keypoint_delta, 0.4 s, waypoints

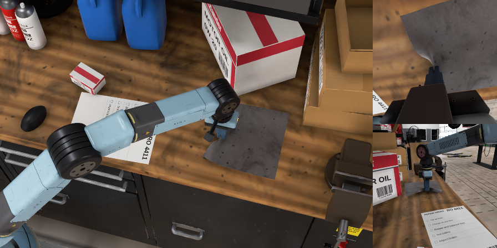R 63 1731 898, 2 100 1, 96 -2 -27, 3. Camera 1756, -2 88 47, 100 3 0

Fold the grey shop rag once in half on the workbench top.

R520446486519500508527495506
